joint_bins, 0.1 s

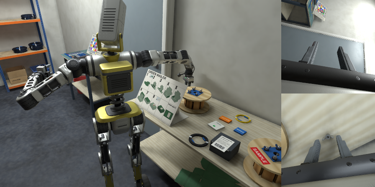R joints 40 85 -81 51 116 -57 51, 247 -697 843, 0 1 -100, 100 -7 0, 41. L joints -52 57 47 120 -26 20 4, 419 394 1129, 91 -41 0, 0 0 100, 50. Torso joints 480. Base. Camera -1119 223 1620, 84 -29 -46, -34 -94 -2

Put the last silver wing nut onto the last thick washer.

128 128 128 128 128 128 128 95 128 128 128 128 128 128 128 116 128 128 128 128
